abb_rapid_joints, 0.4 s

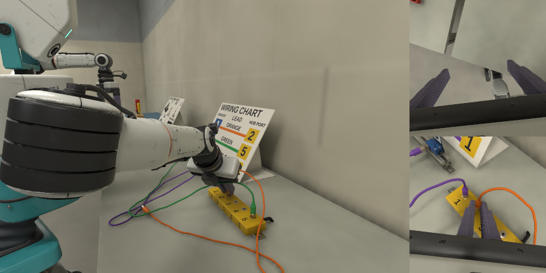R joints 82 109 -97 130 -110 35 17, 417 -414 53, 66 14 -74, 21 -98 1, 12. L joints -41 133 57 102 121 -90 45, 428 258 217, 0 0 -100, 0 -100 0, 128. Torso joints 332. Base. Camera -102 -761 363, 75 62 -23, 63 -77 -2
T_ROB_R: MoveAbsJ [81.7,108.8,-97.2,130.1,-109.6,35.4,16.7], vmax, fine, tool0;
T_ROB_R: g_MoveTo 12.4;
T_ROB_L: MoveAbsJ [-40.8,132.5,56.6,102.2,121.5,-89.7,45.1], vmax, fine, tool0;
T_ROB_L: g_MoveTo 128.0;
Set_torso [332.2];
Set_base [0.0,0.0,0.0];

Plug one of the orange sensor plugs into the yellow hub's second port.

T_ROB_R: MoveAbsJ [81.7,109.0,-96.9,130.3,-108.9,35.9,16.3], vmax, fine, tool0;
T_ROB_R: g_MoveTo 0.0;
T_ROB_L: MoveAbsJ [-40.8,132.4,56.6,102.3,121.5,-89.7,45.1], vmax, fine, tool0;
Set_base [-0.2,0.0,0.0];
